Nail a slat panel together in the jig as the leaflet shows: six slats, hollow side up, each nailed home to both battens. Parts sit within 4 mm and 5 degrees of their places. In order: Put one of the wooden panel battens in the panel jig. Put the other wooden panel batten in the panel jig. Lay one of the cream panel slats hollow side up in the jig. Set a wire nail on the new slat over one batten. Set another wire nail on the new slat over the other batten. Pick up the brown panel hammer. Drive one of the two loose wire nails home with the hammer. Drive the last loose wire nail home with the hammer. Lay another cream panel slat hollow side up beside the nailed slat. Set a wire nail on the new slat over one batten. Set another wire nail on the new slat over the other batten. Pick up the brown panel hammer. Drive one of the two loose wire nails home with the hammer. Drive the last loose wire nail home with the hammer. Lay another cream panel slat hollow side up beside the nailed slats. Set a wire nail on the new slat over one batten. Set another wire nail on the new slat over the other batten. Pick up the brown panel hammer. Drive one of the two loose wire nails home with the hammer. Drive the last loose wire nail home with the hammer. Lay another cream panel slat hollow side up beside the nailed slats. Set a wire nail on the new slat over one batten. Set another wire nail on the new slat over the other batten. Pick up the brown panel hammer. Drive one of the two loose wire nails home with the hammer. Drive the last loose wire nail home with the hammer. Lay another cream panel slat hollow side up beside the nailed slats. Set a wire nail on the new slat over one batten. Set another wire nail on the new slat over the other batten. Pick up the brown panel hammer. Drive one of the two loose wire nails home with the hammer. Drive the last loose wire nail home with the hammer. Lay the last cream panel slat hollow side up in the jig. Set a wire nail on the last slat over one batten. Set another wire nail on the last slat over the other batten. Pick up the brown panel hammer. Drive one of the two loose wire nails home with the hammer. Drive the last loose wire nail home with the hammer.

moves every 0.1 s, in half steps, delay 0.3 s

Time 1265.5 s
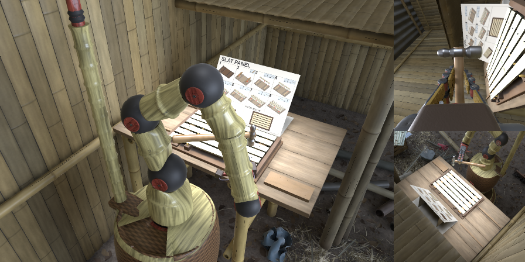C538 R535684478497483598502598517022e502598423

R494496500
R492518506493500499500
R494630522466502499500
R499708528448502499500
R499550504489500501500
R497358479528500501500
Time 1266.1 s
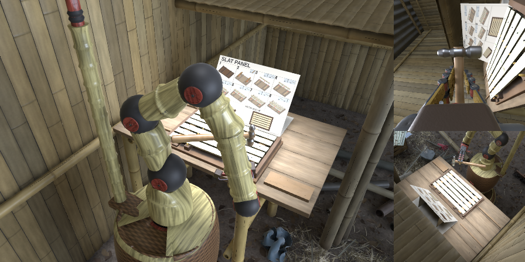C538 R534685478497485599503599515022e501598423

R495452490503500500500
R491630516469500496500
R500540506499500502500e521530497
R502360480533500502500
R497452492503500500500
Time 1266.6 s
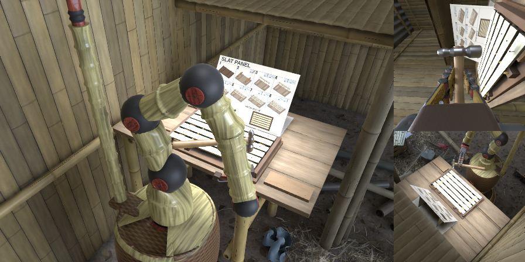C538 R534692479498493600502600507022e503599422

R491630516469500496500
R499538504497500500500
R502358480531500501500
R498450490503500500500
R490628515470500498500
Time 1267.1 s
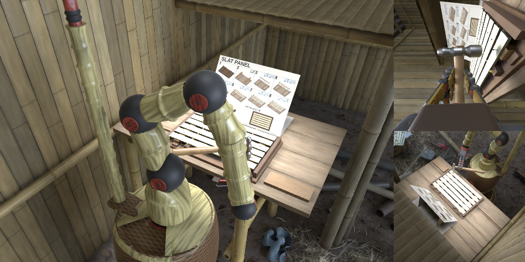C538 R533708482497503600504600497022e508606421

R498538506497500500500
R502358480531500501500
R498450490500500500500
R490628515467500498500
R498536506497500500500e518526497
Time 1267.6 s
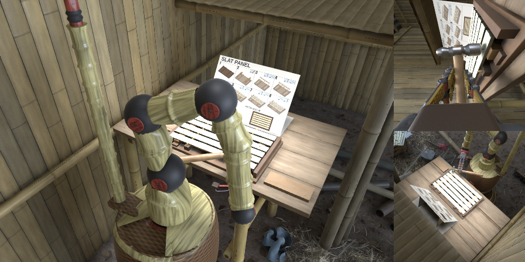C538 R533707482497498600503600502023e510607421

R502356480533500502500
R498450490503500500500
R490630515469500496500
R499538504497500500500
R502356480531500501500
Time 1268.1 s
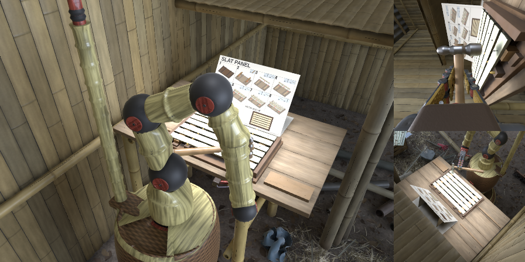C538 R534696480497494600502600507022e504601422

R496450489501500499500
R490628515469500496500
R498536506497500503500
R501334477537500503500
R495316472534500501500e415430521
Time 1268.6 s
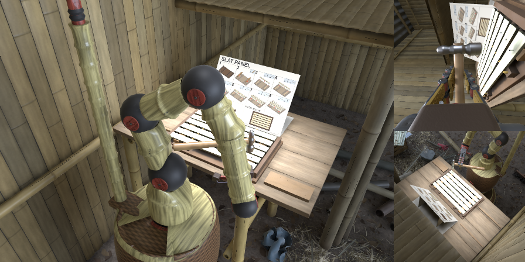C538 R533697480497497600504600503022e503600422

R486414485
hold
R504492498
hold
hold
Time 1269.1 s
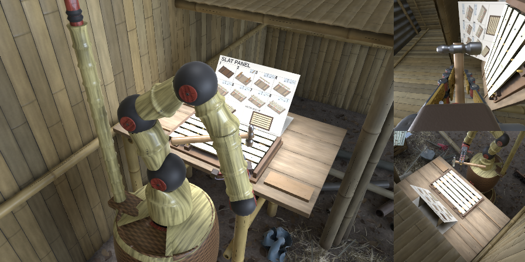C538 R531685478497485599503599515022e499598423

hold
hold
hold
R514498505496496496500
R532500512490492494500
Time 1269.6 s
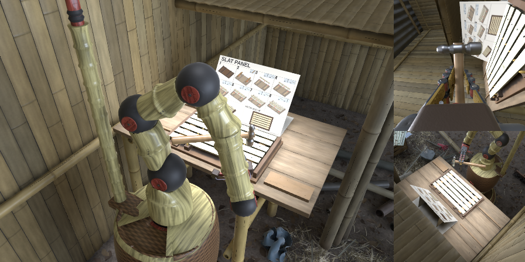C538 R532684478497484599502599516022e499598423

R557504521481486491500
R571506525474484490500
R581506526471482488500
R582508527469482486500
R584508529469482486500
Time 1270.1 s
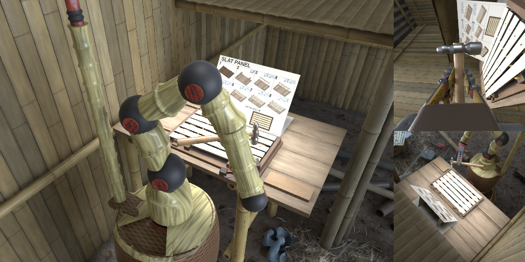C538 R539685481491492599505600509022e502597425

R584506529469482486500
R582506527471484485500
R582506527471484485500
R582506527471482485500
R584506529471482485500
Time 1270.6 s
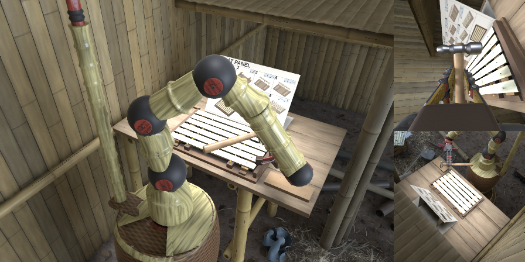C538 R561689489473521594516597483022e511596430

R584508529471482485500
R584506529472482486500
R585506527472482486500
R585506527471482485500
R582508527471482485500
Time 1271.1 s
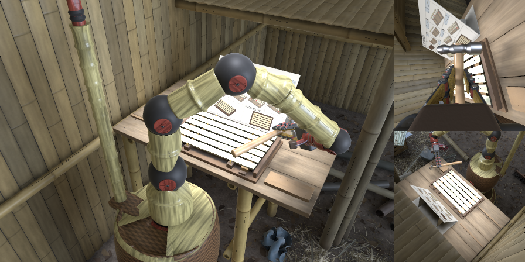C538 R584692497461549578532587462022e524598437

R580510528471484485500
R577516528472484483500
R573520527475484480500
R565524526476486476500
R560524523477488472500
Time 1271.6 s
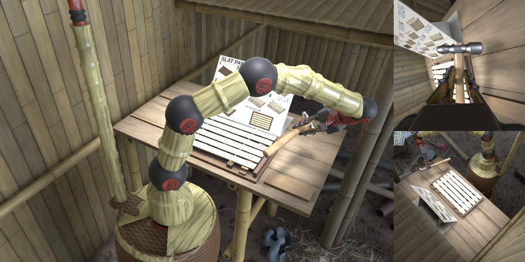C538 R606695505456572554549569447022e541606447

R555524522478488470500
R555528522480490469500
R555534522478490467500
R554534521477488469500
R552534522477488469500
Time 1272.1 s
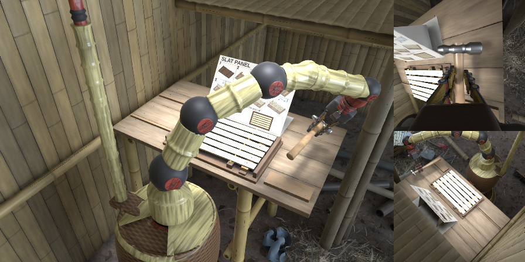C538 R624703512467589530568545442022e550615459

R552536522478488470500
R547542520481490473500
R538550515486492477500
R522558506492496485500
R507558501497498492500
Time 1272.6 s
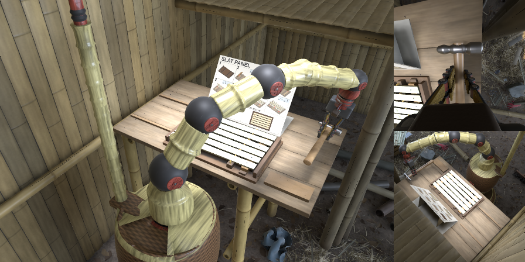C538 R639714518489599507581513443022e552622470

R500544497
R497526497
R497508497
hold
hold
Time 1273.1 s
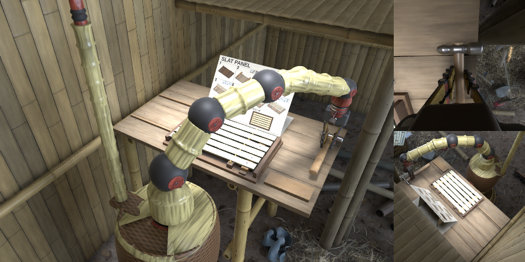C538 R644728521500600500584500446022e554629475

hold
R497500497499500501520
hold
hold
hold
hold
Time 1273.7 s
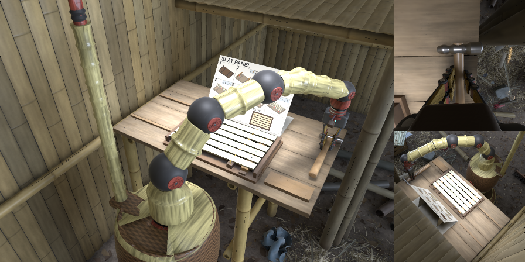C538 R644731521501600500584499446022e554629474

hold
hold
hold
hold
hold
